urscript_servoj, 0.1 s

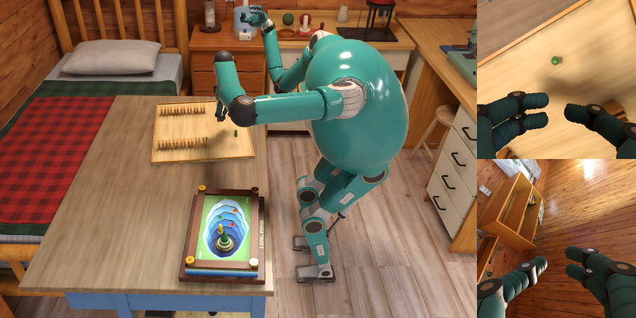R joints 45 24 67 115 -56 83 96, 381 -382 1189, 40 73 56, -88 12 47, 20, tips 0 -20 145, 12 18 147, -12 18 147. L joints 107 47 -67 103 -86 95 147, 461 49 926, -1 0 -100, 40 92 0, 15, tips 0 16 129, 12 -16 131, -12 -16 131. Torso joints 414. Base. Camera 375 1360 1765, 2 -78 -62, -100 -3 0
servoj([0.7803, 0.4148, 1.1625, 1.9987, -0.9809, 1.4526, 1.6815]) # right
rq_move(214) # right
set_thumb([0.000, -0.020, 0.145]) # right
set_index([0.012, 0.018, 0.147]) # right
set_middle([-0.012, 0.018, 0.147]) # right
servoj([1.8604, 0.8130, -1.1722, 1.8035, -1.5075, 1.6624, 2.5649]) # left
rq_move(224) # left
set_thumb([0.000, 0.016, 0.129]) # left
set_index([0.012, -0.016, 0.131]) # left
set_middle([-0.012, -0.016, 0.131]) # left
set_torso([0.414])
set_base([0.000, 0.000, 0.0000])

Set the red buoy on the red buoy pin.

servoj([0.7782, 0.4125, 1.1625, 1.9967, -0.9810, 1.4556, 1.6789]) # right
rq_move(213) # right
servoj([1.9050, 0.6472, -1.2094, 1.6928, -1.5299, 1.6404, 2.6222]) # left
set_thumb([0.000, 0.017, 0.130]) # left
set_torso([0.415])
set_base([0.000, 0.000, 0.0001])
